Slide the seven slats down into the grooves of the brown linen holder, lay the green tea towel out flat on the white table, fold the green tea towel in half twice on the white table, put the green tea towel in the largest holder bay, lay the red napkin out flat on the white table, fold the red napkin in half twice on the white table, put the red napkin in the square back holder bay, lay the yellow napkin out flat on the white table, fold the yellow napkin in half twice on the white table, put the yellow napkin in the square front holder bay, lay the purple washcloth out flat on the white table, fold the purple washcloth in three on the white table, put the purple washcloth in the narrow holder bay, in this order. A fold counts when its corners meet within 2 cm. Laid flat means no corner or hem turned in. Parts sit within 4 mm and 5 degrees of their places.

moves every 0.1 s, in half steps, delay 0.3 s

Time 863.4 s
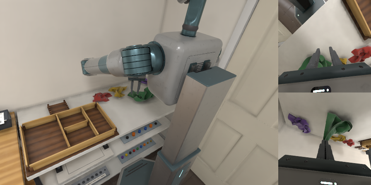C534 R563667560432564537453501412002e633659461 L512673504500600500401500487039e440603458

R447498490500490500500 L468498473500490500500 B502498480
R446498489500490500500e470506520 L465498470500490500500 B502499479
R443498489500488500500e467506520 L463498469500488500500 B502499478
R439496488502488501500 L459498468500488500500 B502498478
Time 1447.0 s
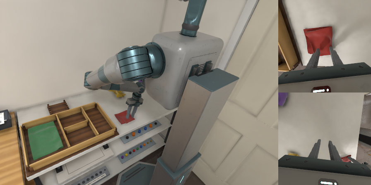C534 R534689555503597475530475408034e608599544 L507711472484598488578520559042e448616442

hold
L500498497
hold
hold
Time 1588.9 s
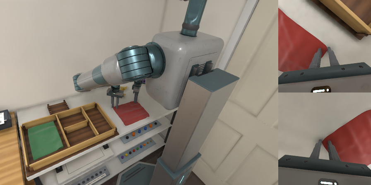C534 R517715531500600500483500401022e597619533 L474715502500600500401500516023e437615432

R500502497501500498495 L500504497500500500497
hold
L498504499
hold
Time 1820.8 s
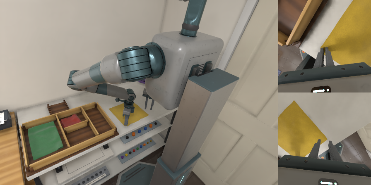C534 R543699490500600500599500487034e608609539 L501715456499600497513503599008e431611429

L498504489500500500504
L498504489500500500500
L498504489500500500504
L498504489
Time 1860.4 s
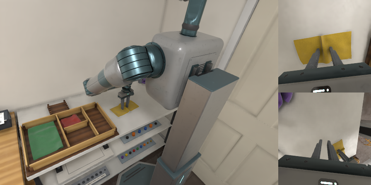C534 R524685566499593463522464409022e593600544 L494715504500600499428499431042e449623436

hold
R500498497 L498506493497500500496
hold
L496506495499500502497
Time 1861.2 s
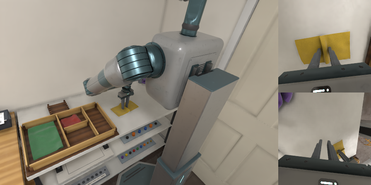C534 R524685566498593463522464409022e593600544 L494715504500600499428499431032e449623436

hold
hold
hold
L496506495497500500496
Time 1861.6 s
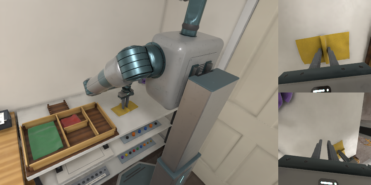C534 R524685566498593463522464409022e593600544 L494715504500600499428499431026e449623436

hold
L496506495497500500497
hold
L496506495500500500497
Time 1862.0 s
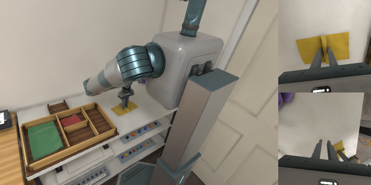C534 R524685566498593463522464409022e593600544 L494715504500600499428499431022e449623436

hold
L498506493499500502495
hold
hold
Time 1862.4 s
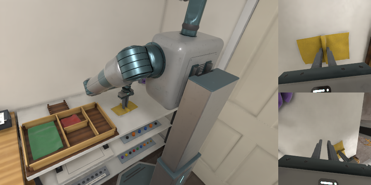C534 R524685566498593463522464409022e593600544 L494715504500600499428499431017e449623436

hold
L498506493500500500495
hold
hold
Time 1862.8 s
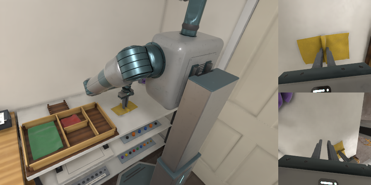C534 R524685566499593463522464409022e593600544 L494715504500600499428499431014e449623436

hold
L496506495497500500494
hold
hold
hold
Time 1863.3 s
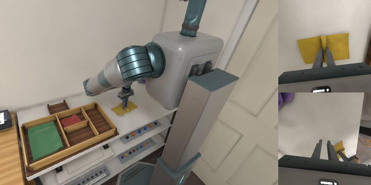C534 R524685566499593463522464409022e593600544 L494715504500600499428499431013e449623436

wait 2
L499502494
L499498494
L498490496
L500482497502500501500
L501474498
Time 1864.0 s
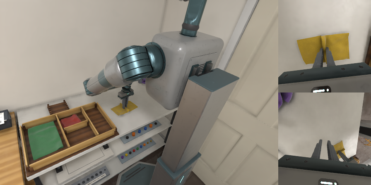C534 R524685566499593463522464409022e593600544 L494715504500600498428499431012e449623436

L503468500
L504464501
L505460504
L508456506
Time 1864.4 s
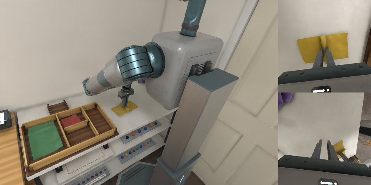C534 R524685566499593463522464409022e593600544 L494712504499600499428499431012e448622436

L510452507
L511450508
L513450510
L514452511e502478524
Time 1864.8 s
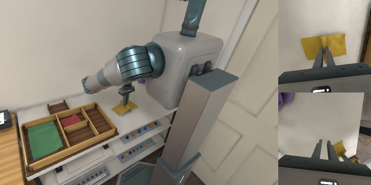C534 R524685566499593463522464409022e593600544 L495706505499600499428499431012e447620437

L516454512e503476525
L517454513
L517454513
L517454513
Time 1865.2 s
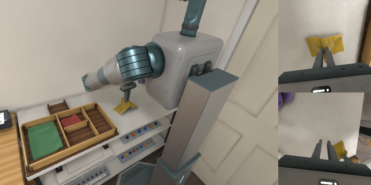C534 R524685566499593463522464409022e593600544 L497698507499600499428499431012e447617440

L516456512
L514466508
L511474506
hold
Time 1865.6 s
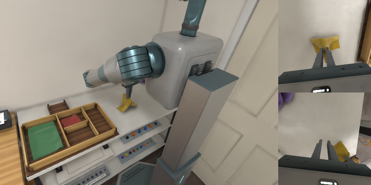C534 R524685566499593463522464409022e593600544 L500690510499600499428499431012e447614444

hold
hold
hold
hold
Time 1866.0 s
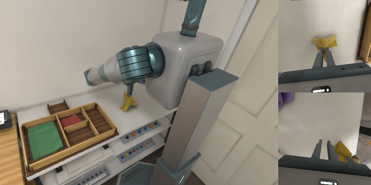C534 R524685566499593463522464409022e593600544 L502686511499600499428499431012e448612446

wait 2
L501502496502498501500
L502506494
L502512491
L502518491501498498500
L503524490501496498500
L506528489
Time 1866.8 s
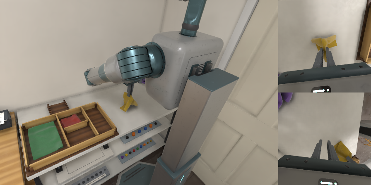C534 R524685566499593463522464409022e593600544 L502687511499600499428499431012e448612446

L506528489501496498500
L506528489
L504528488501496498500
L504530488
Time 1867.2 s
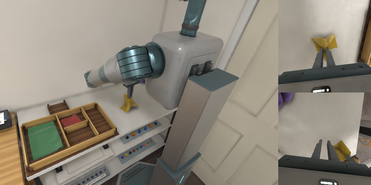C534 R524685566499593463522464409022e593600544 L503691510499600499429499429012e449615444

L503530490502496501500
L502528491502496501500e507508498
L503528490
L503526490500498500500
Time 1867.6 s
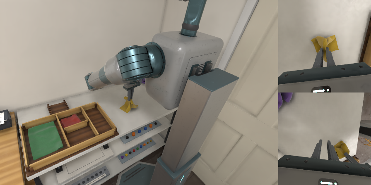C534 R524685566499593463522464409022e593600544 L504696508500600500431500428012e450618442

L503520490
L500514493500498500500
hold
hold
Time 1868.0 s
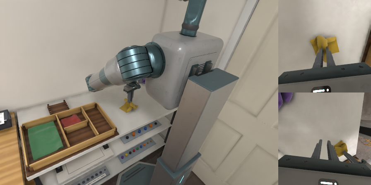C534 R524685566499593463522464409022e593600544 L504701507500600500432500427012e451620441

hold
L500498497
hold
hold
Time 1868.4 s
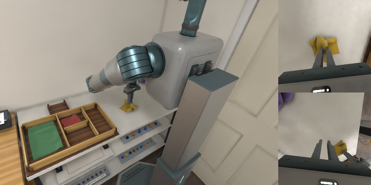C534 R524685566499593463522464409022e593600544 L504703507500600500433500426012e452621441

L502496494
L506492489
L511486483500502500500
L516482479
L519478475500504500500
L520478470498504499500
L523480467498504499500
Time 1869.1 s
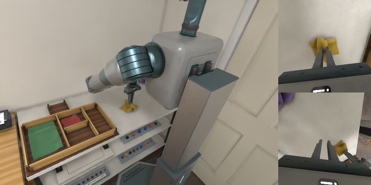C534 R524685566499593463522464409022e593600544 L505702505499600500432500426012e451621440

L524486468498504499500
L527492468500504500500
L525498467500504500500
L528502466500506500500
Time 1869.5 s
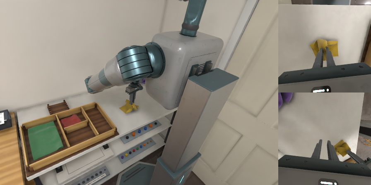C534 R524685566499593463522464409022e593600544 L509699501500600500431500428012e450621439

L525506467
L526508469500504500500e505508496
L523512473
L522518474500504500500
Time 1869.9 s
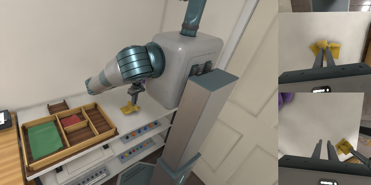C534 R524685566499593463522464409022e593600544 L513698496500600500429499430012e451623438

L519522475
L517522478
L515520481501502498515
L512516484
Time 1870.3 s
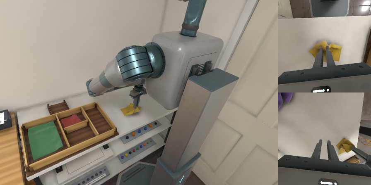C534 R524685566499593463522464409022e593600544 L517701491499600500427499431012e452624437

L507510488500500500511
L503504492500500500500
L501496496500502500506
L498486496500504500500
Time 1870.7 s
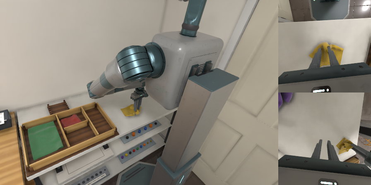C534 R524685566499593463522464409022e593600544 L520705489500600500427500432028e454627436

L494476498500506500500
L491468498500510500500
L490462500500512500500
L483462502500516500500
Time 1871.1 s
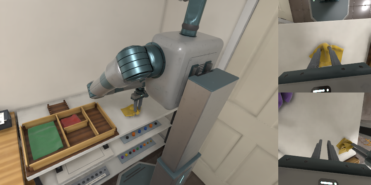C534 R524685566499593463522464409022e593600544 L520704488500600500426500433034e454627435

L472466507500520500500
L457472510500526500500e463460509
L445478516500530500500
L437482517500534500500
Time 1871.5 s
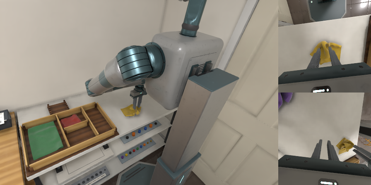C534 R524685566499593463522464409022e593600544 L518698489500600500421500439034e451624437

L435484519500534500500
L435486519500534500500
L437490520500532500500
L439496521500530500500
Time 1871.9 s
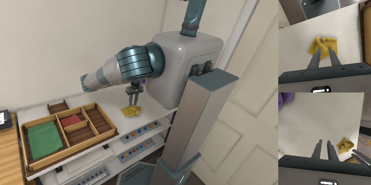C534 R524685566499593463522464409022e593600544 L509695492500600500411500454034e445618438

L441502521500528500500
L447506520500526500500
L448510518500524500500
L451512518500522500500
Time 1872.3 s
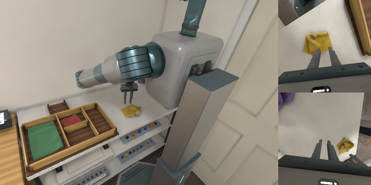C534 R524685566499593463522464409022e593600544 L500693495500600500405500469034e439612437

L454510518502520501500
L465506513502516501500e490484503
L474504508502512501500
L485502503
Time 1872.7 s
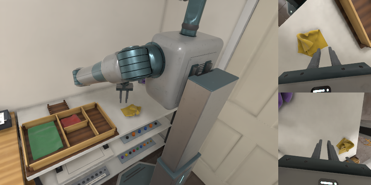C534 R524685566499593463522464409022e593600544 L490695499500600499401500485034e435609436

hold
hold
hold
L500504497500506500500
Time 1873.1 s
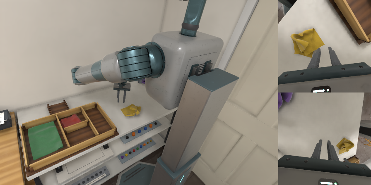C534 R524685566499593463522464409022e593600544 L486697501499600500400499491034e434607436

L502510497500512497504
L505522494500520497500
L507534490500528497500
L508542489500534497500
L510546487501538496500
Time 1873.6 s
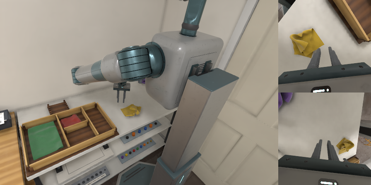C534 R524685566499593463522464409022e593600544 L485697501500600500400500494038e434607436

L510544490501536496500
L508542489500532497503
L506534492501524498500
L504526495501514498496
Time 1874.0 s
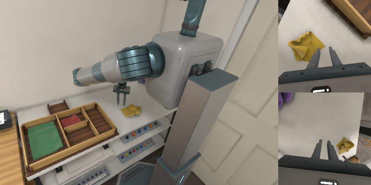C534 R524685566499593463522464409022e593600544 L487704499502600499401502512038e435609436

L501520496
L501516496
L500516497
L500514497
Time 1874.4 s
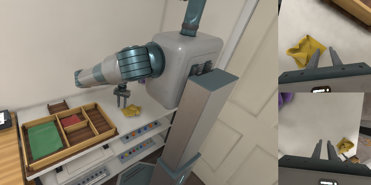C534 R524685566499593463522464409022e593600544 L488710499503600499404503528037e437612436

L500512497
L501510498500500500495
L502508497
L505504496500500500495
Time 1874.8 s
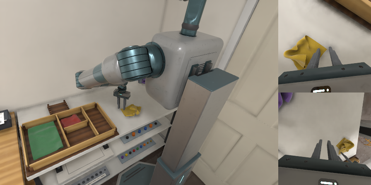C534 R524685566499593463522464409022e593600544 L488713498503600499404503528037e438613436

L506502495500500497500
L508502493500500497495
L510502493
L510502493500500497494e502498504
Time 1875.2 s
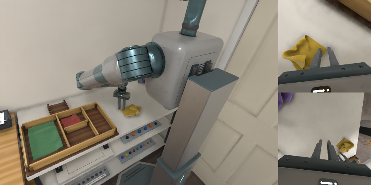C534 R524685566499593463522464409022e593600544 L488715498503600499404503528027e439614436

L512502491499500494500
L510502493499500494495
L510502493498500493500
L510502493498500493496
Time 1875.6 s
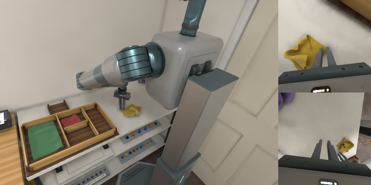C534 R524685566499593463522464409022e593600544 L489715498504600499404504528017e439614436

L513502493498500493500
L510502493499500494497
L510502493499500494500
L504502495498500496505
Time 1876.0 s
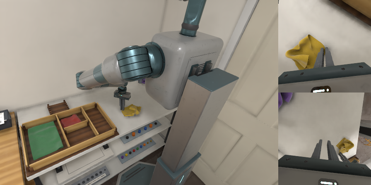C534 R524685566499593463522464409022e593600544 L490715498506600498404506528007e439614436

hold
hold
L501502496500500500497
hold
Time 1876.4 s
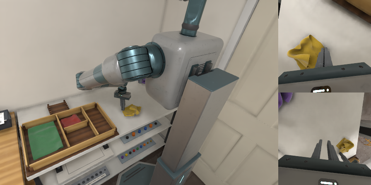C534 R524685566499593463522464409022e593600544 L492715497509600497405510528002e439614435

L502502497
hold
hold
hold
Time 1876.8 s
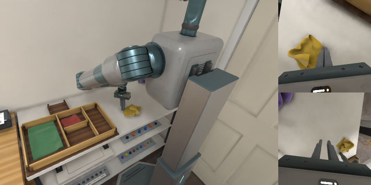C534 R524685566499593463522464409022e593600544 L492715497509600497405510528001e439614436

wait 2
R497500490502500501500 L501500496
R496504482504500501500 L499496494502500501500
R491512468510498500500e514504498 L498488493502500507500
R488516456514498501500e520506497 L493480492504500511500
R484520445517498501500 L490474493506500512500
R482520438519498502504 L486472492504500511500
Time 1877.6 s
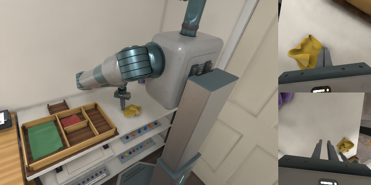C534 R523685566498593463522464409022e594600544 L492715497509600497405510528001e439614435

R480520434517498501500 L483476489503498510500
R480518434517496501506 L478478489
R478518433516496499500 L475482486
R477516435516496499504 L472484484500498503500
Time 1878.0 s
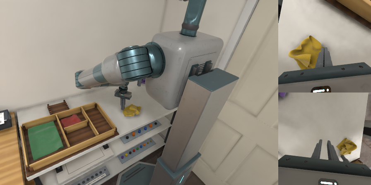C534 R521689558498596472523473406025e598602543 L491712496503600499404503529001e437612436

R477516435514496501500 L472484484500496500500
R477516435514496501500 L472484484
R480516437513498500500 L474486485500496500500
R482514438513498500500 L475490483
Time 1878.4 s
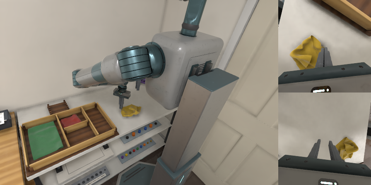C534 R518692547499598482525483405035e599605542 L487708494500600500404500528001e434610434

R484514442510498500500 L475494481500496500500
R485514443510496500505 L476496479500496500500
R487514445508496499500e477514490 L476496479
R487512445508496499497e476514492 L477496480
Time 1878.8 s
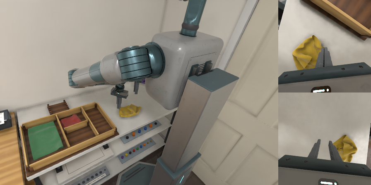C534 R514695537499599490527491404035e598608540 L482706492500600500403500525001e431609431

R487510447508498499500 L476496482500498500500
R488510450507498500500 L479496481500496500500
R492508461507498500500 L484496485
R495506471 L488498489e491492496
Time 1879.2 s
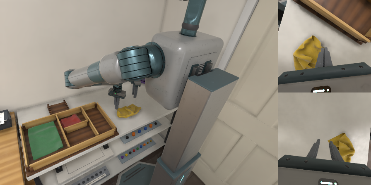C534 R512698528499600495529496404037e595611538 L478706489500600500403500524001e427608427

R497504480
hold
L500498497
R501498498
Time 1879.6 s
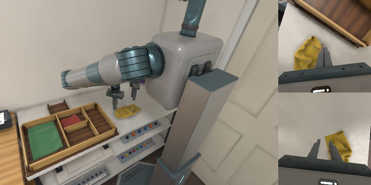C534 R510700521499600499530499405037e592613537 L475706487500600500402500522001e425608424

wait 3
R503502500500504500500
R503508500500510500503
R506516499500520500500
R508524499497528500496
